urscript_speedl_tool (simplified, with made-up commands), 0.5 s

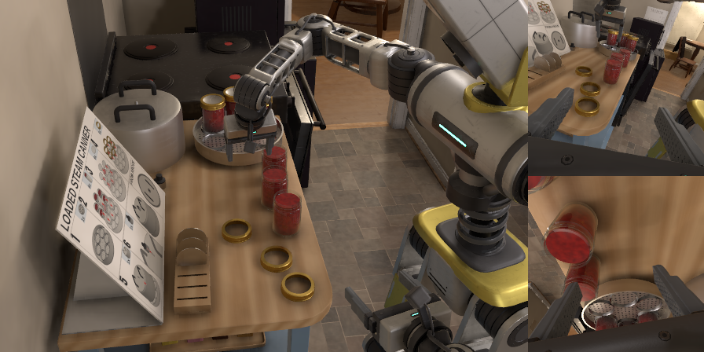R -29 743 1125, -4 94 35, -97 5 -23, 83. L 198 713 669, -36 17 92, 93 0 36, 94. Base. Camera 891, 0 59 81, 100 -1 0

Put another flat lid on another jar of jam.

right: speedl(in_tool([0.229, 0.158, -0.052, 0.04, -0.28, 0.14]), a=5)
right: rq_move(63)
left: speedl(in_tool([0.000, 0.000, 0.000, 0.00, 0.00, 0.00]), a=5)
left: rq_move(37)
set_base([0.000, 0.000, 0.000])
